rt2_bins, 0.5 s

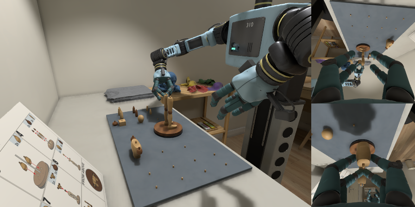R 447 -74 922, 2 59 -81, -100 3 0, 25, tips 19 -20 130, 19 21 131, -19 5 126, -19 -5 126. L 382 320 1005, 16 -65 -74, 97 24 0, 34, tips 19 25 131, 19 -26 132, -19 -25 131, -19 25 131. Base. Camera 634 685 1165, -18 -93 -34, -98 19 -2

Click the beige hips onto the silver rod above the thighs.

0 137 172 186 127 128 149 232 128 126 129 128 130 130 128 130 129 128 126 129 128 128 128 128 128 128 176 128 128 128 128 128 128 128 128 128 128 128 128 128 128 128
